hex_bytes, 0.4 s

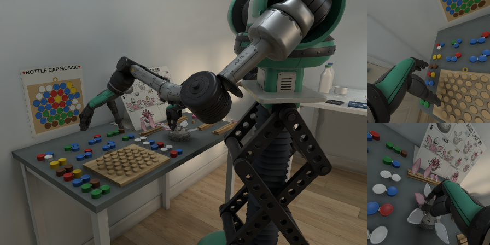R -51 417 1157, -5 100 5, -49 -6 87, 0, tips 16 36 124, 16 58 125, 6 44 65, -10 42 58, -22 41 53. L -269 310 867, 0 100 0, 100 0 0, 96, tips 15 12 123, 21 -106 124, 4 -106 125, -13 -107 122, -28 -104 102. Base. Camera 476, 0 32 95, 100 -1 0

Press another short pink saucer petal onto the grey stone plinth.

8058027E5800800800FFF800800800800800800800800800800800800800800800800800800800800800000800800800800800800800800800800800800800800800800800800
